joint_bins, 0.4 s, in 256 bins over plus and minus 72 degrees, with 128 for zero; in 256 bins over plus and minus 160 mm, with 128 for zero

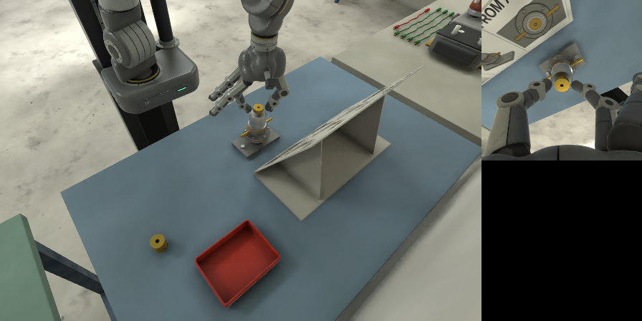R joints -20 7 7 114 -20 70 128, 454 197 151, 0 0 -100, -50 -87 0, 36, tips 0 -31 176, 30 124 157, 0 29 178, -30 125 157. Torso joints 668. Camera 878 -164 631, -49 35 -80, 57 82 1

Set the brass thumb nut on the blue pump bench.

126 128 126 128 128 128 162 62 128 128 128 128 128 128 128 128 128 128 128 128 128
